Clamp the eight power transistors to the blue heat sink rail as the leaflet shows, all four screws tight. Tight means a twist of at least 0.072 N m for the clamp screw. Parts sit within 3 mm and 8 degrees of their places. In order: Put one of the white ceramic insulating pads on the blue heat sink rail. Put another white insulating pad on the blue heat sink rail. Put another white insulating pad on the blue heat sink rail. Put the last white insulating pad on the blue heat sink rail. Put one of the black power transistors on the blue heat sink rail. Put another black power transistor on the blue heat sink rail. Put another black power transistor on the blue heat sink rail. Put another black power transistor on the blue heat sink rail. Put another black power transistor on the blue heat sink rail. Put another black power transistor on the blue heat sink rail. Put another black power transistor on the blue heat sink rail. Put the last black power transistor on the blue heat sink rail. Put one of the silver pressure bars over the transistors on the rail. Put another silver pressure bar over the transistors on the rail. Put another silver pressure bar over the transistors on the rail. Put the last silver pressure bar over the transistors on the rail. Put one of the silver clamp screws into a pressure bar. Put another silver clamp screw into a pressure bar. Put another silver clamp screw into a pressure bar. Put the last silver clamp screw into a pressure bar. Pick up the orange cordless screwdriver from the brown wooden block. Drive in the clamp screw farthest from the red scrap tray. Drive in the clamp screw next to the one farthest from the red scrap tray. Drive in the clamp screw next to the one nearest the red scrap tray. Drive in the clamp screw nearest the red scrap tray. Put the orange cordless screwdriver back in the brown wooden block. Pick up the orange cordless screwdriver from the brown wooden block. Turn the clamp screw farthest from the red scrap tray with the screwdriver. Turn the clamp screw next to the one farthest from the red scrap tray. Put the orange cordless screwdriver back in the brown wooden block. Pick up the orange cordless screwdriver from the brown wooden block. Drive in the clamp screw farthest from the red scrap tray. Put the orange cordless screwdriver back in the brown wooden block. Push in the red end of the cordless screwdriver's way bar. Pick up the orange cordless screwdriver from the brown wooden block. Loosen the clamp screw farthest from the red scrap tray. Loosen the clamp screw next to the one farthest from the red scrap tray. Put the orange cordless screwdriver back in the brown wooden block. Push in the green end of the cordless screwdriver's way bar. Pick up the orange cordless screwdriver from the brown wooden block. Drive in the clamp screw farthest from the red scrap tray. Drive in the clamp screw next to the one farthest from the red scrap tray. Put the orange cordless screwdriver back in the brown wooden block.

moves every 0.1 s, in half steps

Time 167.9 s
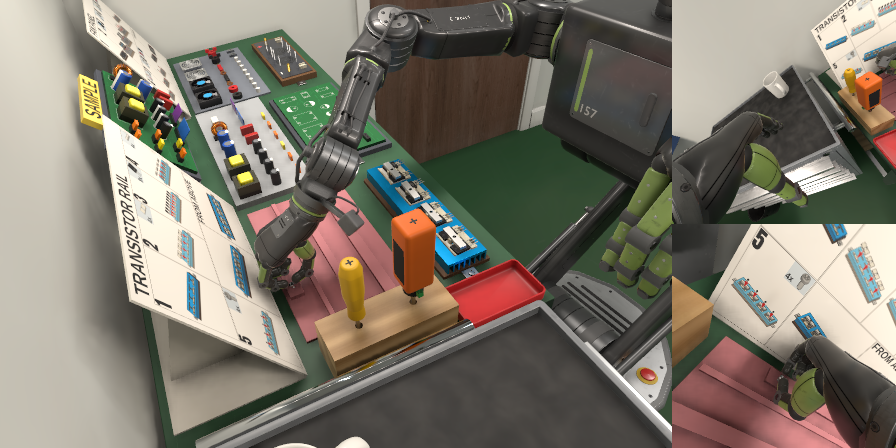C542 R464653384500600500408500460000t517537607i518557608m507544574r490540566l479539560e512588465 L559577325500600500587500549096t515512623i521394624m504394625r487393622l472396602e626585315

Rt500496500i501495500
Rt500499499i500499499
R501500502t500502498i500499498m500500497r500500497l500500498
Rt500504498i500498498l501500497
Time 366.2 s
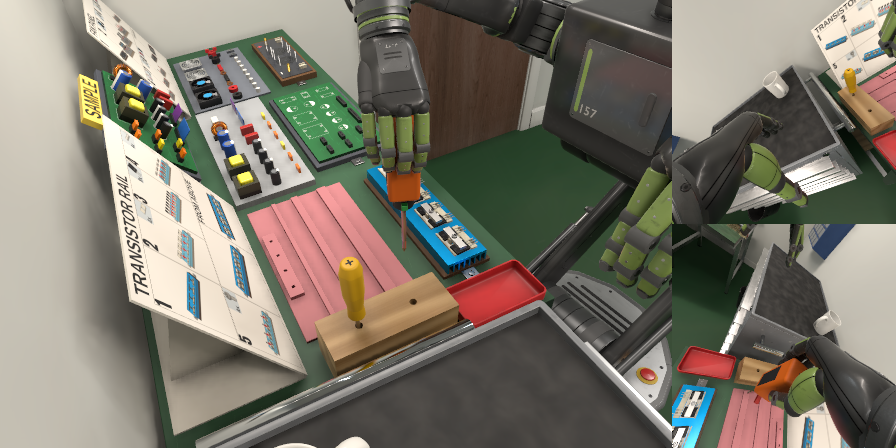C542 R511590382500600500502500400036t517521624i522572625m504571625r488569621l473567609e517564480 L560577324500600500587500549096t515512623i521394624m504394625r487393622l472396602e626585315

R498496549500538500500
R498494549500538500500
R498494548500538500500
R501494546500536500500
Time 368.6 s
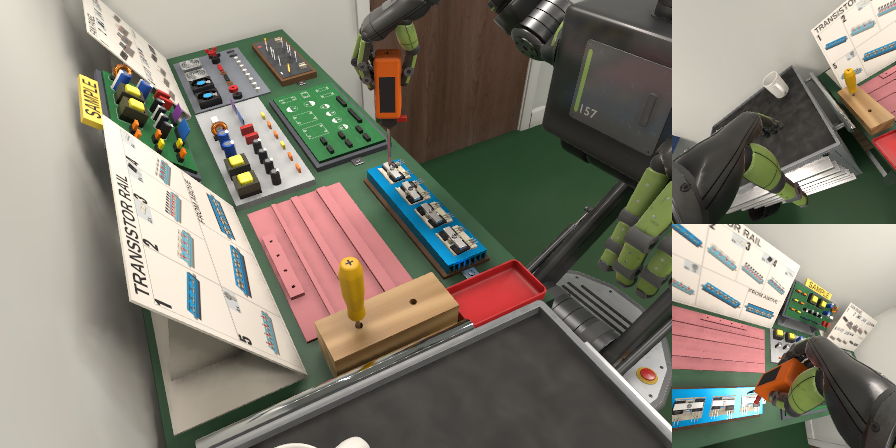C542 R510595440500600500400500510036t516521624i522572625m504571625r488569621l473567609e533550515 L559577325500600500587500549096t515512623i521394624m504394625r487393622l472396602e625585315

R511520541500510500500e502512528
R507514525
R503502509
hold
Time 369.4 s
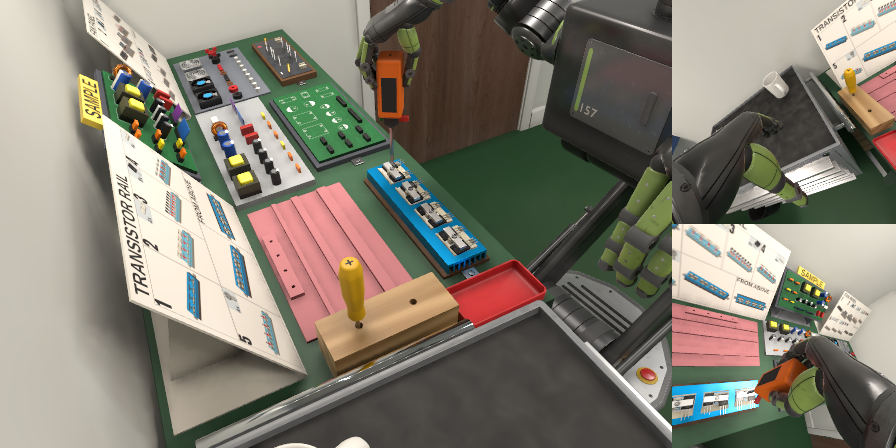C542 R511599446500600500401500514036t516521624i522572625m504571625r488569621l473567609e533551519 L559577325500600500587500549096t515512623i521394624m504394625r487393622l472396602e626585315

R497504503
R499504504
R501502504
hold
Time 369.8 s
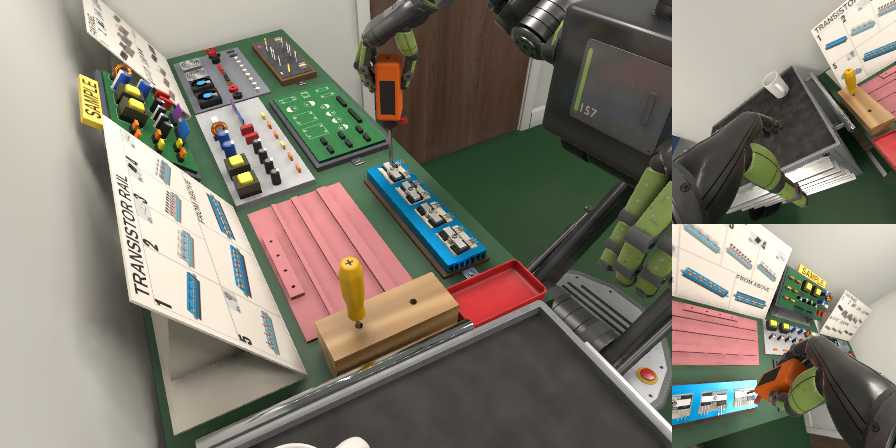C542 R510600447500600501401500514036t516521624i522572625m504571625r488569621l473567609e533552519 L559577325500600500587500549096t515512623i521394624m504394625r487393622l472396602e626585315

hold
hold
R504500501
R506502502
R503504503
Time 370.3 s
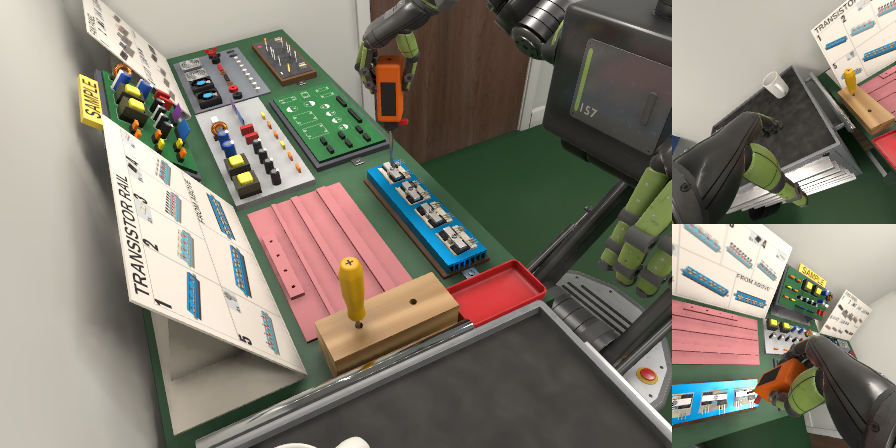C542 R511601447500600501401500514036t516521624i522572625m504571625r488569621l473567609e533552519 L559577325500600500587500549096t515512623i521394624m504394625r487393622l472396602e626585315

R501504502
R502506501
R502508501
R502512501
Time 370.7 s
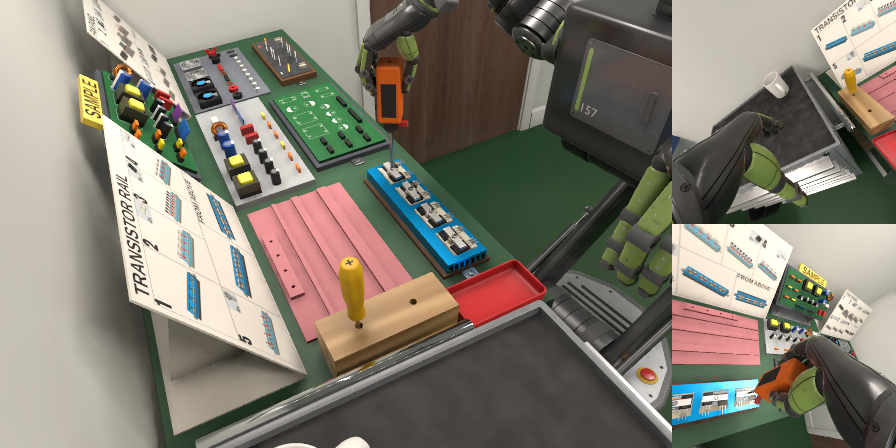C542 R511602446500600501401500514036t516521624i522571625m504571625r488570621l473567609e532553519 L560576325500600500587500549096t515512623i521394624m504394625r487393622l472396602e626585315

R500512500
R499512502
R501512502
hold
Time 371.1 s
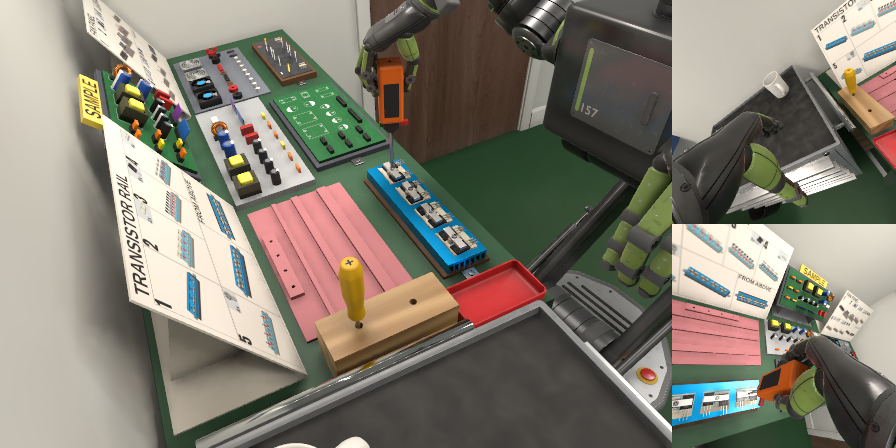C542 R511602446499600501401499513035t503519623i523566624m505571625r488573622l473567609e532553519 L560577325500600500587500549096t515512623i521394624m504394625r487393622l472396602e626585315

Rt510542484i497481494r501493499
Rt517543485i497484495
Rt523543485i498487496r500490498
R502510509501506496500t525544484
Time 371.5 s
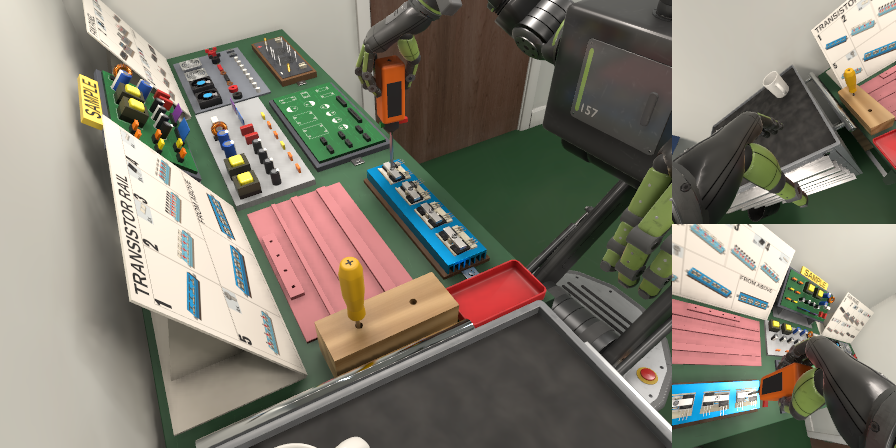C542 R511602446499600501401499512034t500520622i522565624m506571625r488575622l473567609e532553519 L560577325500600500587500549096t515512623i521394624m504394625r487393622l472396602e626585315

R500510506t526544484
Rt527544484i498486496
Rt528545483m498486496
hold
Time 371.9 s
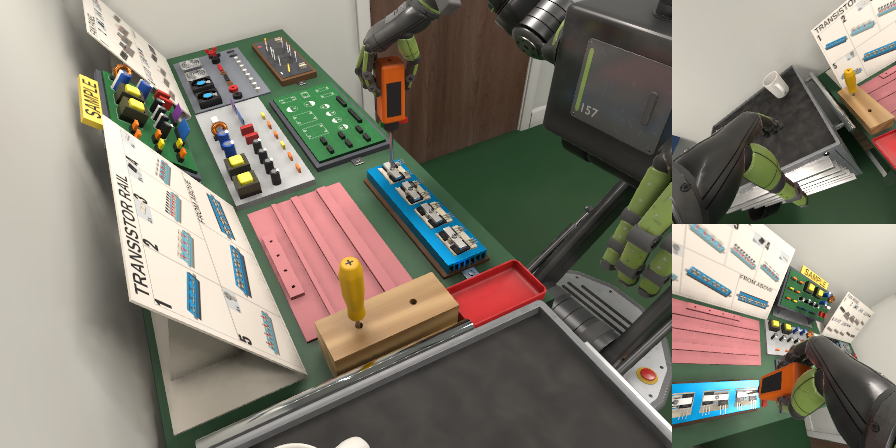C542 R511602446499600501401499512035t503519623i522566625m505572625r488574622l473567609e532553519 L560577325500600500587500549096t515512623i521394624m504394625r487393622l472396602e626585315

hold
R503510505501490498500
R503510505501474498500
R503510505501468496500t524545482i498483495r500492498
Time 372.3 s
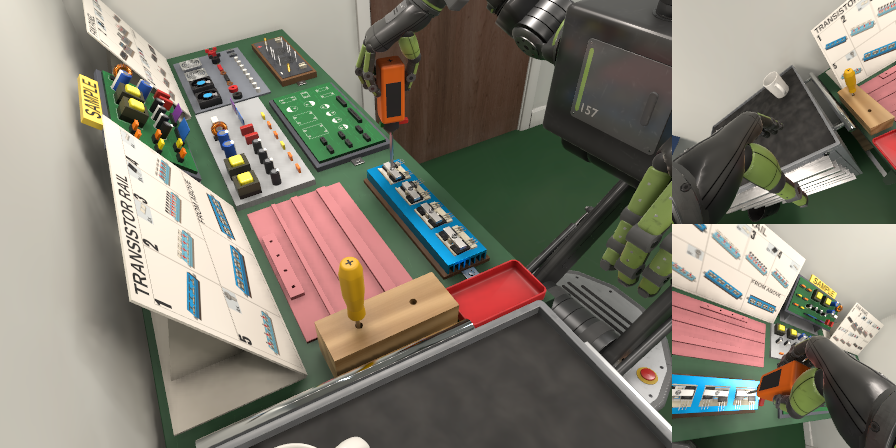C542 R511602446499600501400499497036t510519624i521569625m504571625r487572622l473567609e532556523 L560576325500600500587500549096t515512623i521394624m504394625r487393622l472396602e626585315

R505510504501468498500
R504510501501466498500t519544482i499480494m500487496e504524528
R504512501502466499500i499478493
R505512504502466499500
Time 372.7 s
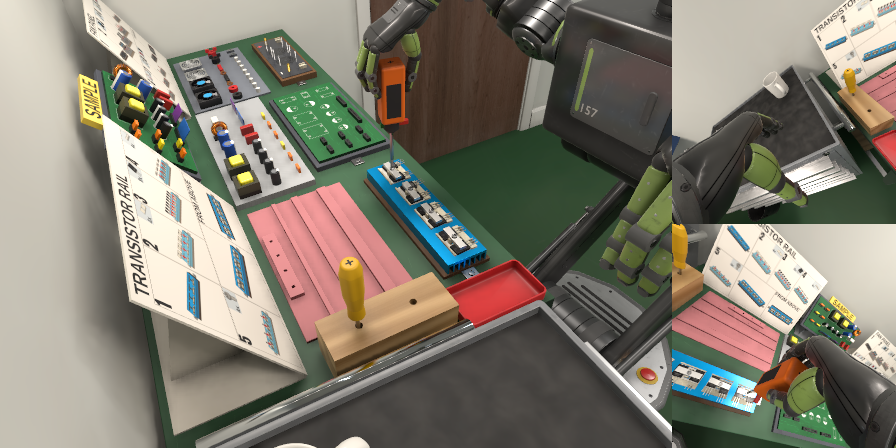C542 R512602446499600501405499469035t521522624i520572626m504571625r487568621l473567609e533561529 L560576325500600500587500549096t515512623i521394624m504394625r487393622l472396602e626585315

R505510504501464498500t509541483i499474492
R503510503501464496500
R504510501503464497500t502539484i500473491r500498500
R506508502502464499500
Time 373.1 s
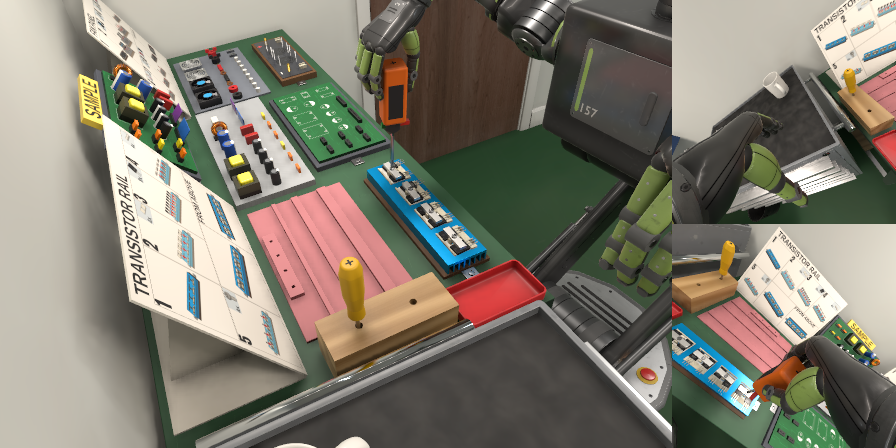C542 R512602446499600501417500444032t530523624i518573625m503567624r487565620l473567609e533568535 L559576325500600500587500549096t515512623i521394624m504394625r487393622l472396602e626585315

R505508504501462498500t496538485m501491497r500498500
R505508506501462498500t493538485
R505508506501462496500t491538485r501498500
R505508504503462497500e504518514
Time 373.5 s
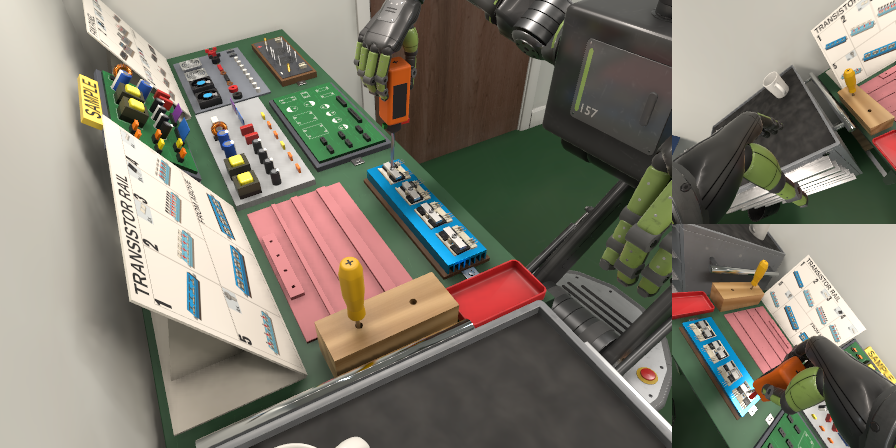C542 R512602447499600501436499423031t531524623i517573625m503567624r488563620l473567609e533574539 L559576325500600500587500549096t515512623i521394624m504394625r487393622l472396602e626585315

R505508504502460499500t489537485i503472492r500498500e505516512
R505508504501458498500t486537485m501493498e502518509
R505508504501462496500
R505508504503474497500t481536485i504471491r500498500
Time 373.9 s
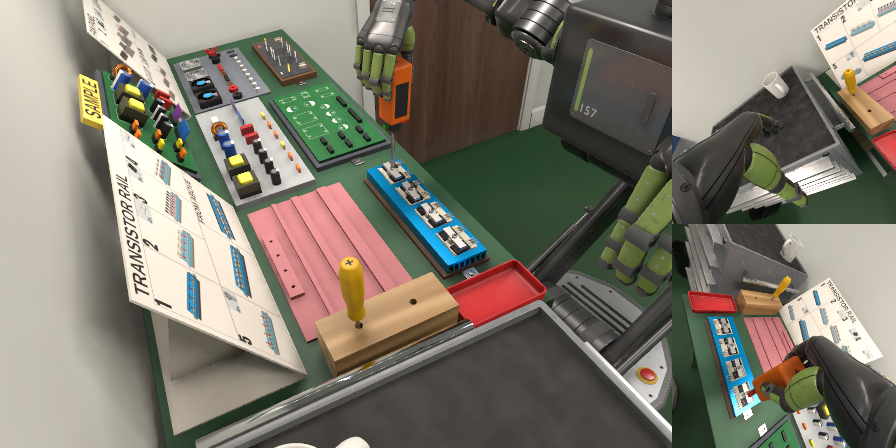C542 R512602447498600500457499410030t534525623i517574625m503566624r488561620l473567609e534577541 L559576325500600500587500549096t515512623i521394624m504394625r487393622l472396602e625585315

Rt479536485i504472492r500499500
Rt478537484r500501501
Rt478537484r500503501
hold
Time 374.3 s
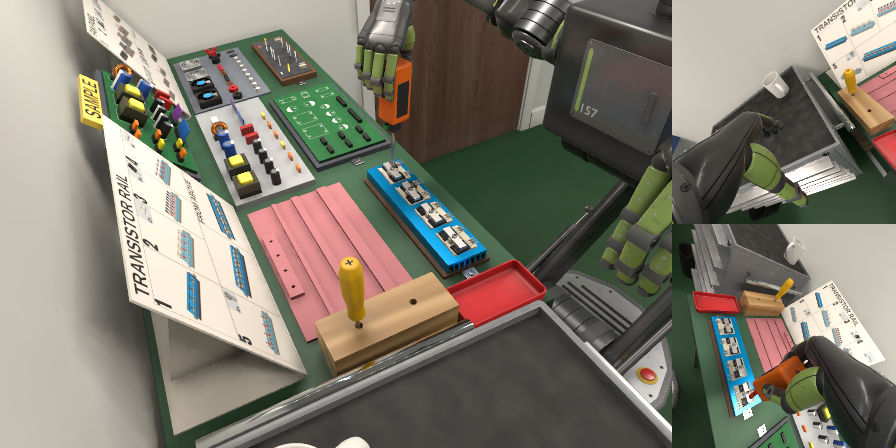C542 R513602447498600500458499409032t529524624i518574626m503567624r488562621l473567609e534577541 L560576325500600500587500549096t515512623i521394624m504394625r487393622l472396602e625585315

hold
Rt481538484i502470491m502491497r500499500
R502508501502492499500
R501508502502480499500
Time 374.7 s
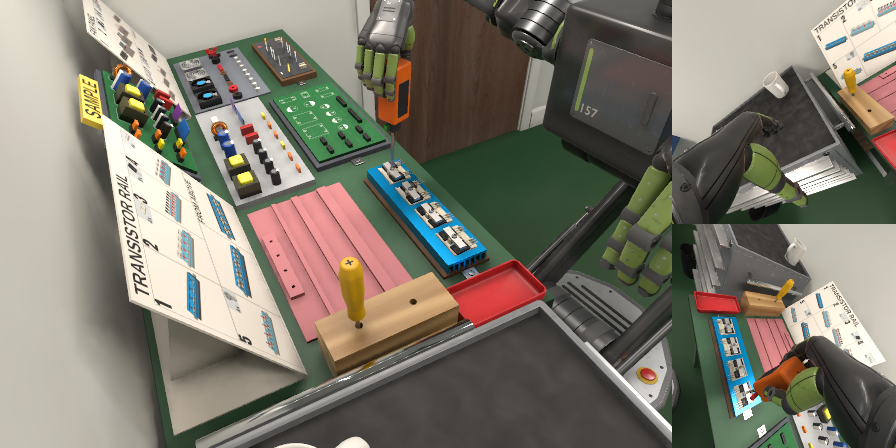C542 R513602447498600500460499408033t526523624i519574626m504568624r488563621l473567609e534577541 L560576325500600500587500549096t515512623i521394624m504394625r487393622l472396602e626585315

R503508503503466497500
R503508503503458497500
R503508505502456499500
R503508505502456499500
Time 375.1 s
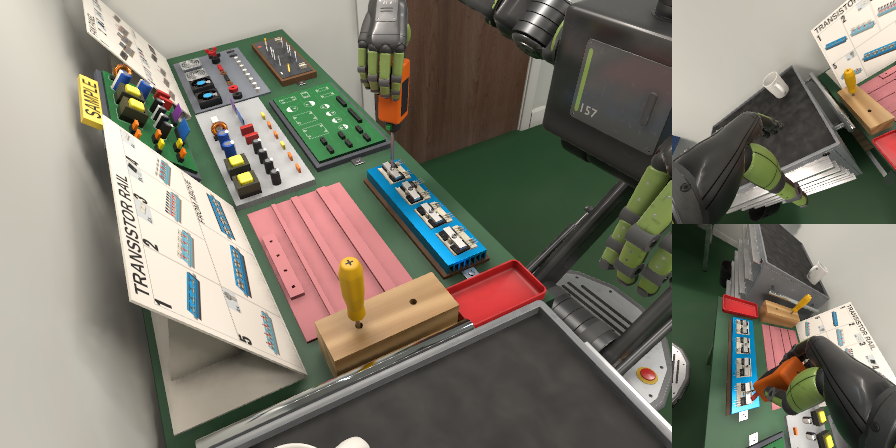C542 R513602448498600499485499401034t525522624i520574626m504569624r488563621l473567609e533579541 L559576325500600500587500549096t515512623i521394624m504394625r487393622l472396602e626585315

R503508503502458499500
R502508501502468499500t484539483i501472491
hold
hold
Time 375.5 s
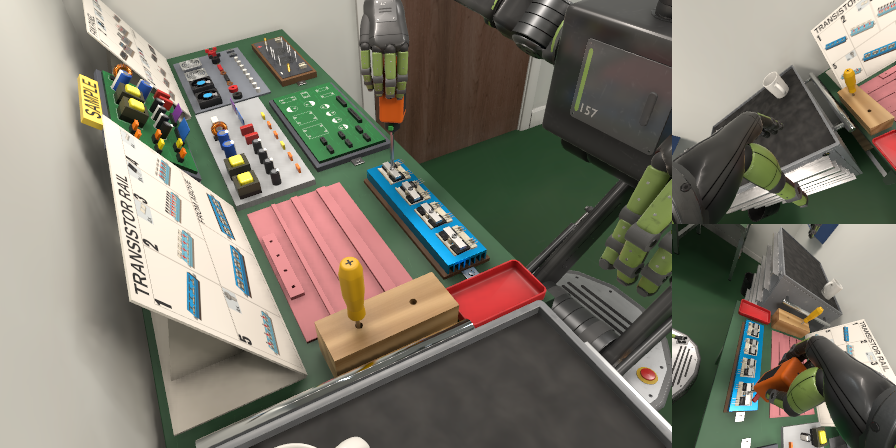C542 R513602448498600499501499400035t521521624i521572625m504569625r487565622l473567609e532579539 L559576325500600500587500549096t515512623i521394624m504394625r487393622l472396602e626585315

Rt487541483i500475492m501491497r501496498
Ri500476493r501494498
hold
R499508502502494499500
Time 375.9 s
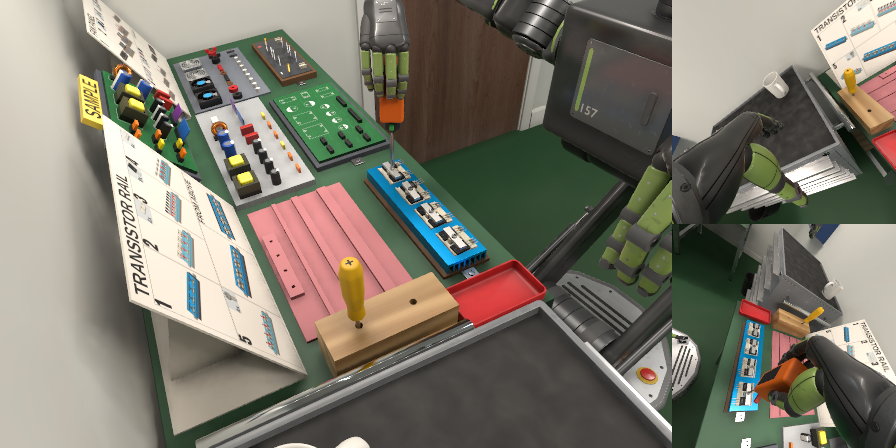C542 R513602448499600500501500400035t518520624i522572625m505570625r488567622l473567609e532579539 L560576325500600500587500549096t515512623i521394624m504394625r487393622l472396602e626585315

R501508502502480499500
R501508502502466501500e493494489
R501508504502460501500
R499508504502458499500
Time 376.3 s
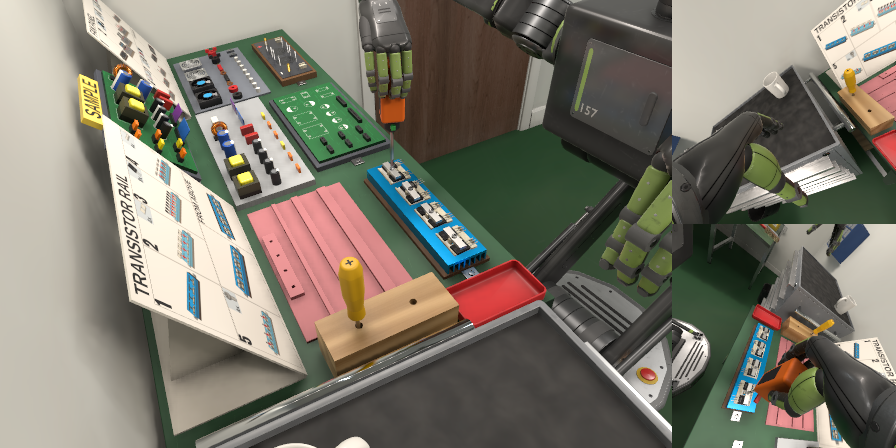C542 R513602448498600500523500403036t517520624i522572625m505570625r488567622l473567609e530578538 L559576325500600500587500549096t515512623i521394624m504394625r487393622l472396602e626585315

R499508504502458499500
R499508502502458501500
R499508502502458501500t492541483i499478493r501491497
R501508504502458499500
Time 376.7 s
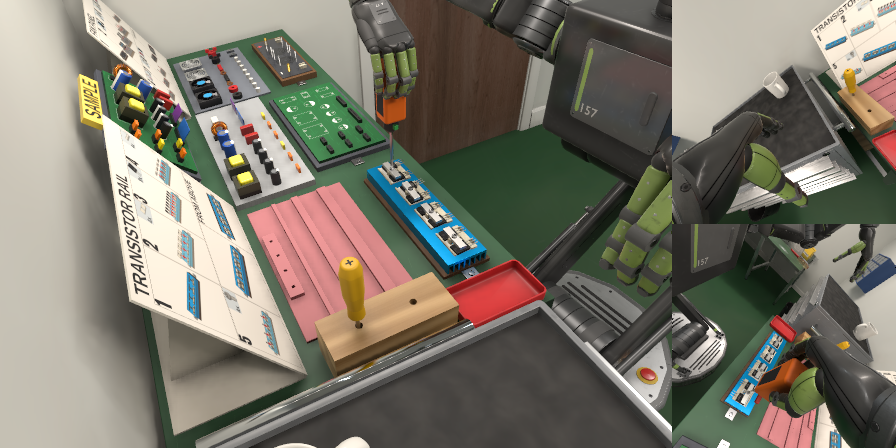C542 R513602449498600499550500413036t514520624i522571625m505570625r487568622l473567609e527578533 L559576325500600500587500549096t515512623i521394624m504394625r487393622l472396602e626585315

R501508504502458499500e485492474
R499508502502458501500e485492474
R499508502502458501500e483494472
R499508504502458499500e483498472
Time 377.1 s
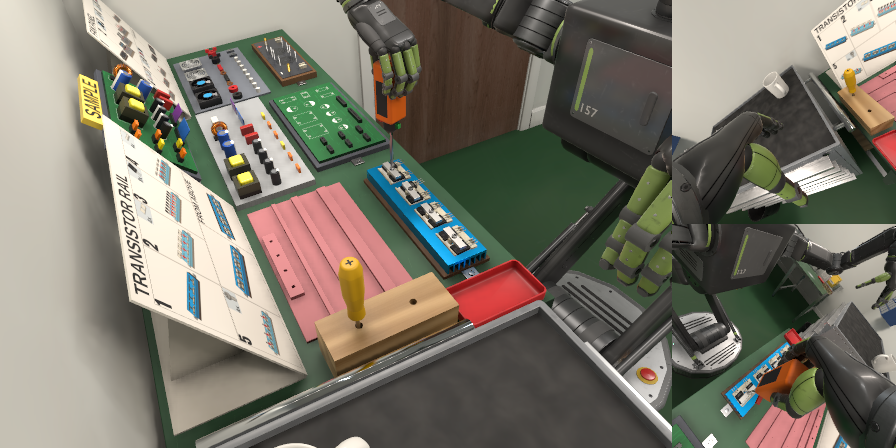C542 R513602449498600499572501431036t513520624i522571625m505570625r487569622l473567609e524576528 L559576325500600500587500549096t515512623i521394624m504394625r487393622l472396602e626585315

R497508503502460499500e484496470
R498508501502460501500e484498470
R498508501500458500500e485496468
R498508501501458498500t497541484i499480494r501490497
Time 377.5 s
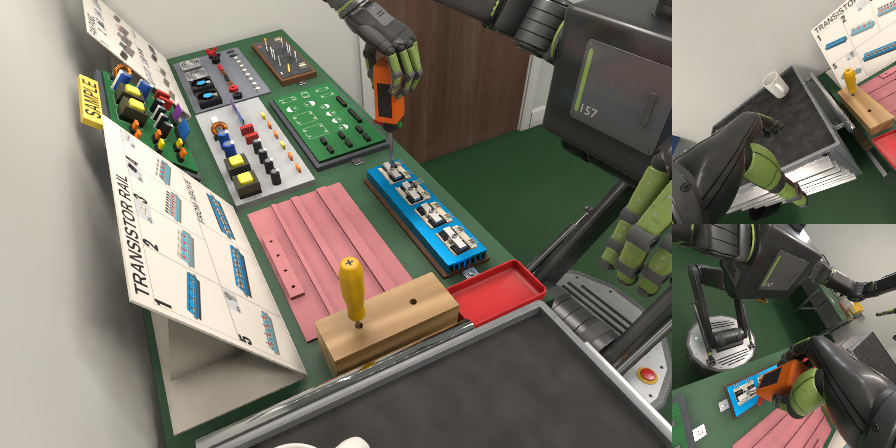C542 R512602449499600498589500454036t510520624i523570625m505571625r487570622l473567609e521575522 L559576325500600500587500549096t515512623i521394624m504394625r487393622l472396602e625585315

R498508499502460499500
R500508500502460501500t500541484i498481495
R500508500502458501500
R498508499502458501500t502541485
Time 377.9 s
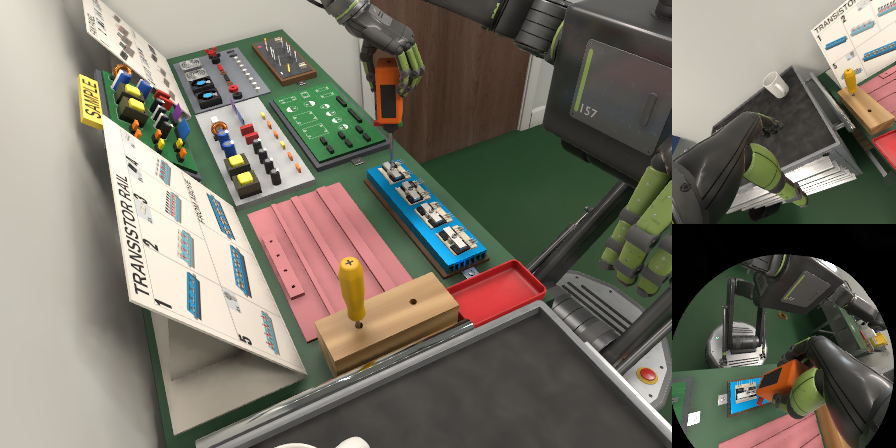C542 R512602449499600499598500482036t510520624i522570625m505571625r487570622l473567609e518575515 L559576325500600500587500549096t515512623i521394624m504394625r487393622l472396602e625585315

R498508499502460501500e490496470
R498508501502464501500e492494472
R498508501502476501500t502542484m499489497e494500484
Re498502493
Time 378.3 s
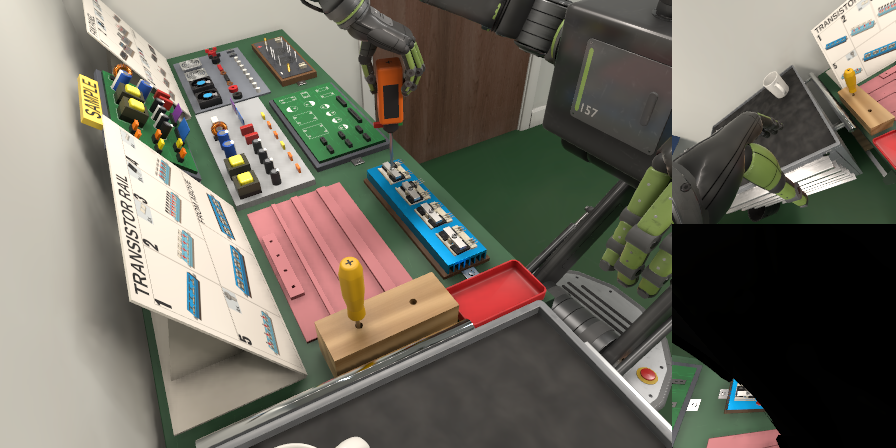C542 R511602449499600499600501502036t511520624i522570625m504571625r487570622l473567609e516573510 L559577325500600500587500549096t515512623i521394624m504394625r487393622l472396602e626585315

Rt503541484
hold
Rt504542484i499480494r502489496
R499504502
R501500502t505542484r501490497
R501496502
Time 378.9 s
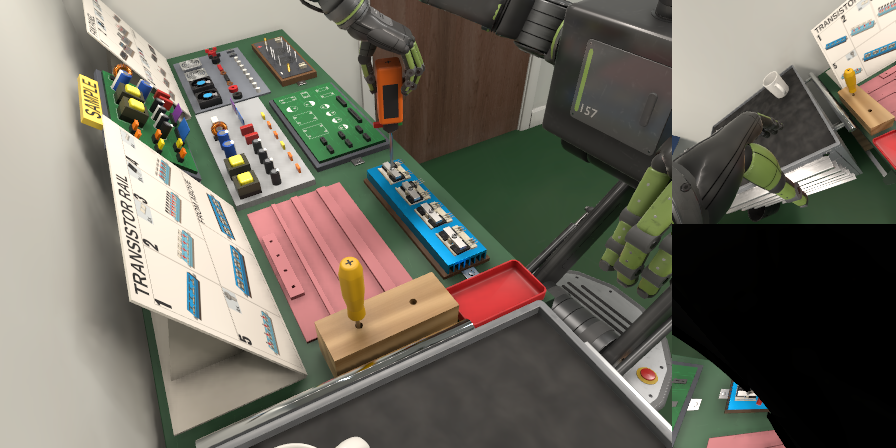C542 R511602449499600499600501502036t512520624i523570625m504571625r488570622l473567609e516573509 L559577325500600500587500549096t515512623i521394624m504394625r487393622l472396602e626585315

R502490501e504488499
R502484501e505484497
R504478499498502499500t506542484i498480494e506484500
R504478499498514499500e508484507
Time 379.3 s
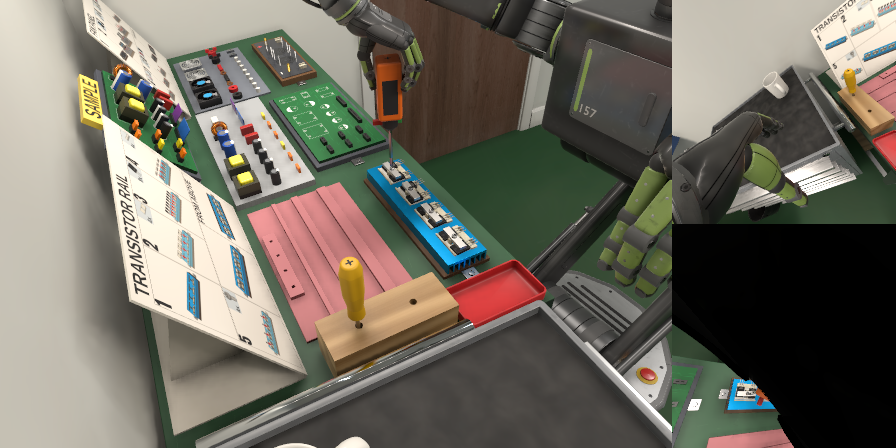C542 R511600449500600499600500502036t512520624i523570625m504571625r487570622l473567609e517571509 L559577325500600500587500549096t515512623i521394624m504394625r487393622l472396602e626585315

R504482501499528502500
R504488501500536500500
R504492499500536500500
R505494497500536500500
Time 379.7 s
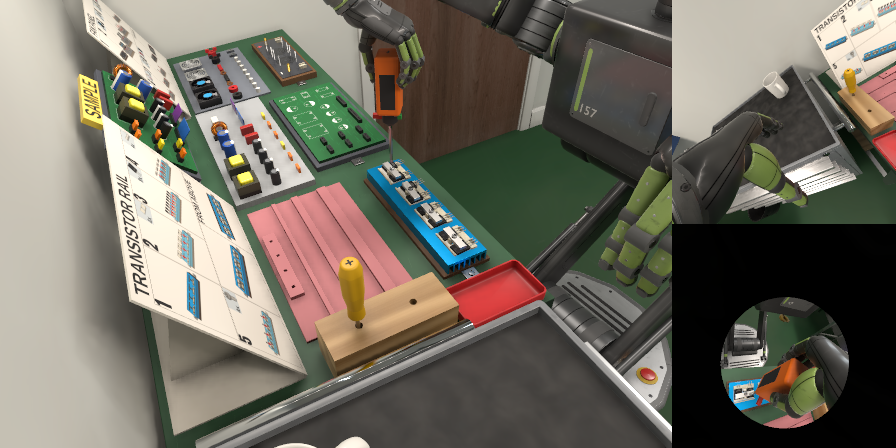C542 R512598449500600499598500478036t514520624i522571625m504571625r487569621l473567609e519570514 L559577325500600500587500549096t515512623i521394624m504394625r487393622l472396602e626585315

R505496497500536500500
R505496497499536502500e513498527
R505494497498536501500
R506494495498536499500t506542484i498479493m500490497
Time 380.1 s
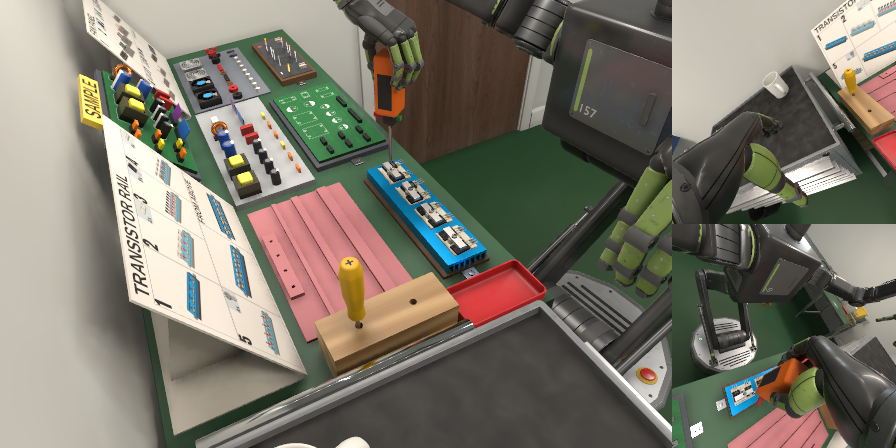C542 R512598448499600499588501452036t514520624i522571625m504571625r487569621l473567609e522570520 L559577325500600500587500549096t515512623i521394624m504394625r487393622l472396602e626585315

R506494494500536500500
R507496492500536500500
R507496492499536502500t503541484i500477493m500489497e514498523
R504496493499536502500e516496524
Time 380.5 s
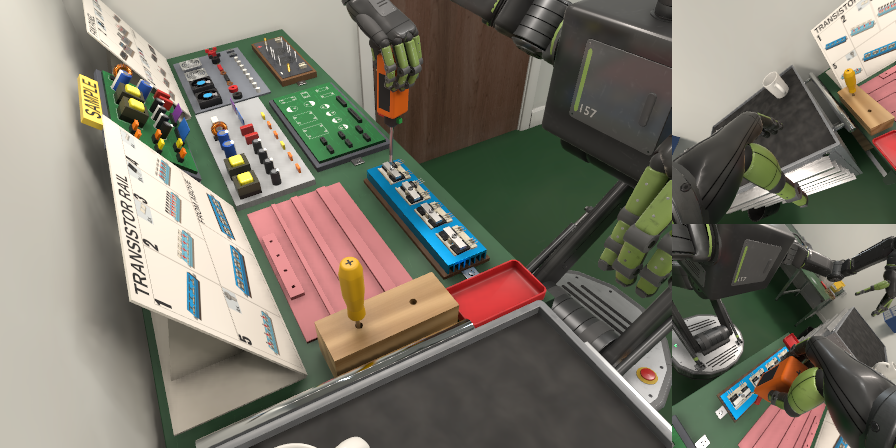C542 R513598446499600500571501430036t518521624i521571625m504571625r487566621l473567609e524571525 L559577325500600500587500549096t515512623i521394624m504394625r487393622l472396602e626585315

R506494494498534499500e515498521
R505494491498534499500
R505496491500536500500
R505496491500536500500t501541484
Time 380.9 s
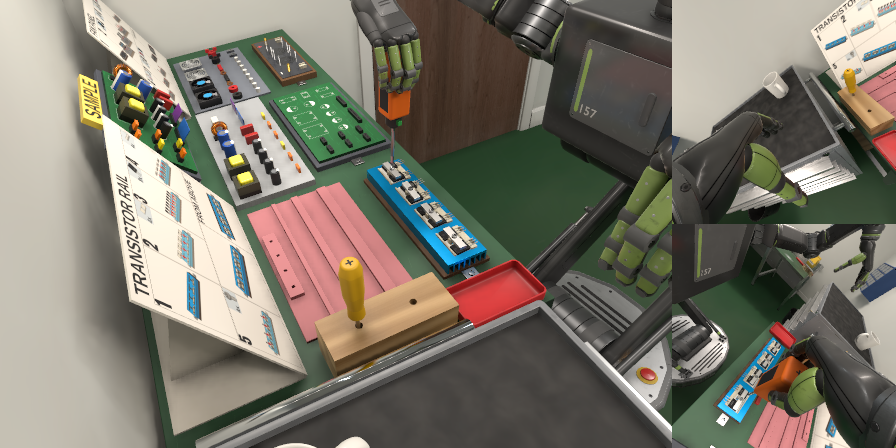C542 R514597444499600500549501413036t517521624i522571626m504571626r487566621l473567609e527571529 L559577325500600500587500549096t515512623i521394624m504394625r487393622l472396602e625585315

R507496490500536500500
R507496490499536502500
R507496490499536502500e514492515
R505494491500536500500e513490512
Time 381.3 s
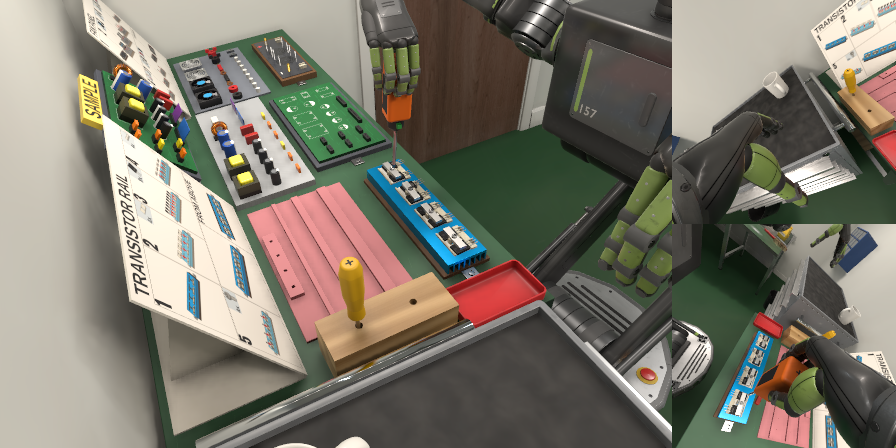C542 R515597442499600500524501403036t517521624i522571626m504571626r487566621l473567609e529570532 L559577325500600500587500549096t515512623i521394624m504394625r487393622l472396602e625585315

R505494489500536500500e512490510
R505496489499536502500e512490508
R507496490499534502500t500541484m501488496e511488505
R508494488498536499500e510484501
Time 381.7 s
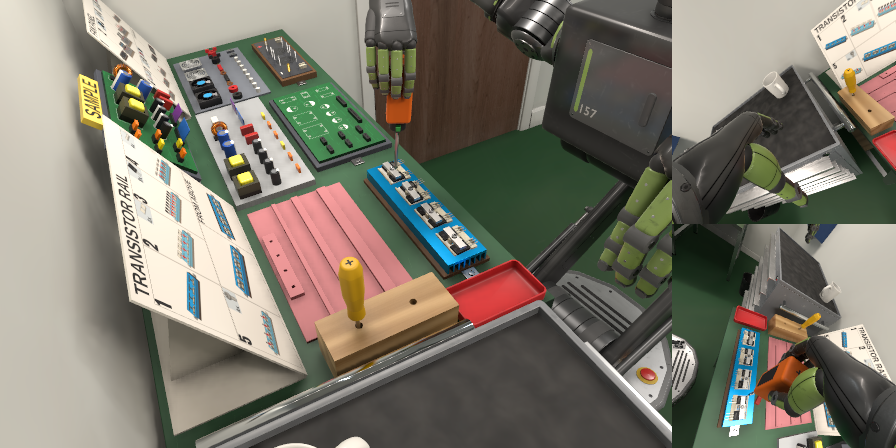C542 R515597439499600501497501400036t517521624i522571626m504571626r487566621l473567609e532568533 L559577325500600500587500549096t515512623i521394624m504394625r487393622l472396602e625585315

R507494490500536500500
R507496490500536500500
R505498489500536500500
R505496489499536502500
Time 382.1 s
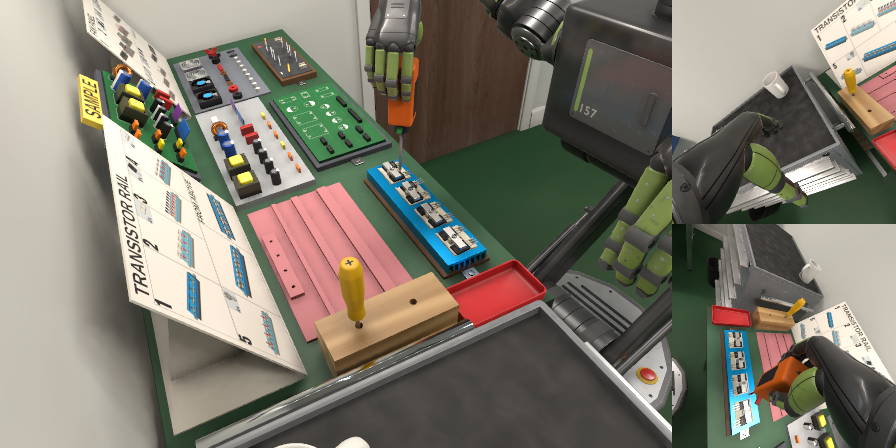C542 R516597437499600501469501405036t516521624i522571626m504571626r487566621l473567609e534564533 L559577325500600500587500549096t515512623i521394624m504394625r487393622l472396602e625585315

R505496491499536502500e501486490
R504496493500536500500e498486487
R504498493500536500500e498484485
R504498493500536500500e498484480
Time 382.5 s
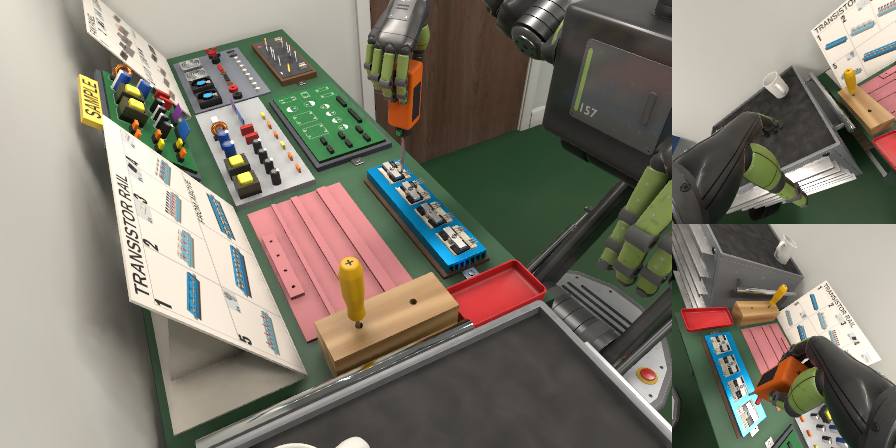C542 R517597435499600501445500417036t516521624i522571626m504571626r487566621l473567609e534560530 L559577325500600500587500549096t515512623i521394624m504394625r487393622l472396602e626585315

R504498493500536500500
R504496493500536500500
R504496493500536500500
R504496493500536500500
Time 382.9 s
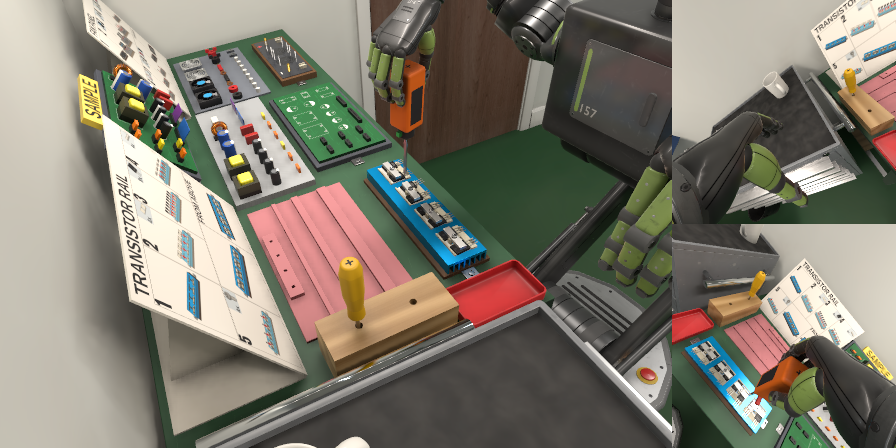C542 R517598433500600501424501435036t516521624i522571626m504571626r487566621l473567609e534555525 L559577325500600500587500549096t515512623i521394624m504394625r487393622l472396602e625585315

R504496493502536501500
R504496495502536501500e496480465
R503498497499536502500
R501500496499536502500
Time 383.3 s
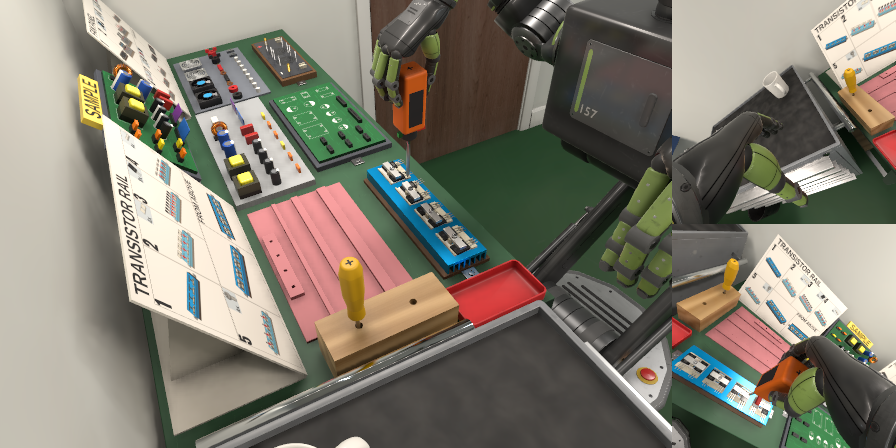C542 R518598431500600502409500458036t516521624i522571626m504571626r487566621l473567609e534550518 L559577325500600500587500549096t515512623i521394624m504394625r487393622l472396602e625585315

R503498497500536500500
R503498497500536500500
R503498497500536500500
R503496497500536500500
